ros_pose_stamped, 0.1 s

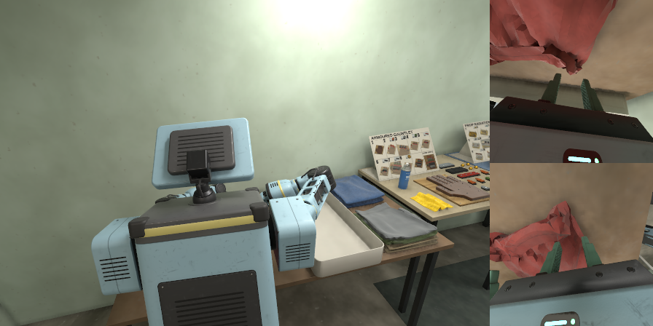R 360 -144 101, 3 13 -99, -100 1 -3, 39. L 583 -106 104, 0 -55 -83, 100 -2 1, 39. Base. Camera -546 -102 906, 92 -4 -40, -9 -99 -9
right_pose: {position: {x: 0.3596, y: -0.1437, z: 0.1014}, orientation: {x: -0.701, y: 0.710, z: 0.037, w: 0.056}}
right_gripper: {position: 0.0387}
left_pose: {position: {x: 0.5827, y: -0.1064, z: 0.1036}, orientation: {x: 0.684, y: 0.670, z: -0.201, w: 0.205}}
left_gripper: {position: 0.0390}
base: {forward: 0.0000, left: 0.0000, turn_left: 0.000}

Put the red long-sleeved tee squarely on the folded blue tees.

right_pose: {position: {x: 0.3605, y: -0.1235, z: 0.1066}, orientation: {x: -0.652, y: 0.753, z: 0.036, w: 0.081}}
right_gripper: {position: 0.0427}
left_pose: {position: {x: 0.5757, y: -0.0887, z: 0.1100}, orientation: {x: 0.730, y: 0.626, z: -0.202, w: 0.188}}
left_gripper: {position: 0.0430}
base: {forward: 0.0000, left: 0.0002, turn_left: 0.000}
